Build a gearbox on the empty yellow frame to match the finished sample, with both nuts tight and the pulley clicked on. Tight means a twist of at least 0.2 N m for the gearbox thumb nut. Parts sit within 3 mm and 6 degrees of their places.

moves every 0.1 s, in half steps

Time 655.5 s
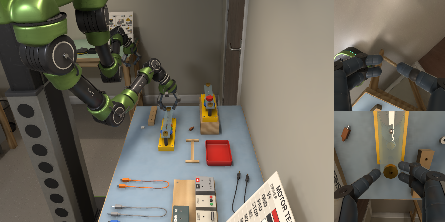C531 R496685575501600502400501493030t500476646i512524646m488523647e438645498 L435675698500600500589500546022t500520630i512481630m488481631e421649608

R499498497500456500500
R499500497500456500500
R498500499499456502500
R498500499499454502500
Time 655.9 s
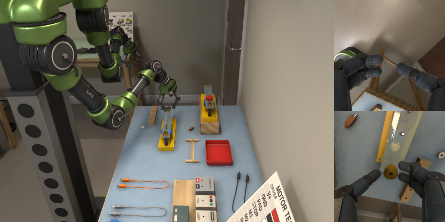C531 R496685575500600501405500470030t500476646i512524646m488523647e437647495 L435675698500600500589500546022t500520630i512481630m488481631e421649608

R497498501500454500500
R498498499500454500500
R498498499500456500500
R499500497500458500500
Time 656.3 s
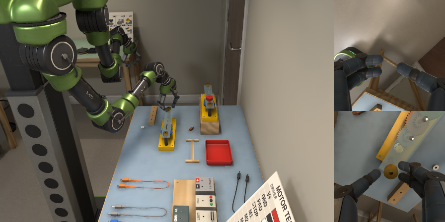C531 R496685575499600500418500442030t500476646i512524646m488523647e438648493 L435675698500600500589500546022t500520630i512481630m488481631e421649608

R498500499500470500500
hold
hold
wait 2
Rt500505500i500495500m500495500
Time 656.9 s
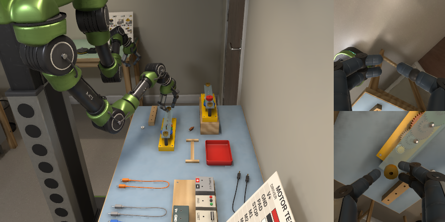C531 R496685575499600500425499434030t500476646i512524646m488523647e438648492 L435675698500600500589500546022t500520630i512481630m488481631e421649608

hold
Rt500505500m500495500
Rt500505500i500495500m500495500
Rt500505500i500495500m500499500
Rt500505500i500500499m500501500
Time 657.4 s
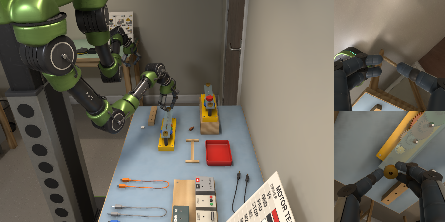C531 R496685575499600500425500434019t500483646i512519647m488519647e438648492 L435675698500600500589500546022t500520630i512481630m488481631e421649608

Rt500502499i500498499m500497499
Rt500505497i500495498m500494498
Rt500508496i500492498m500491497
hold
hold
Rm500493498
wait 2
R499498497500514500500
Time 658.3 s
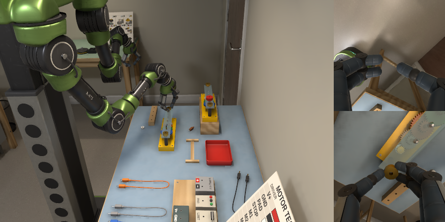C531 R496685575499600500424499435017t500484645i512518646m488518646e438648492 L435675698500600500589500546022t500520630i512481630m488481631e421649608

R499498497500530500500
R499498497500542500500
R499498497500546500500
R499498497500546500500
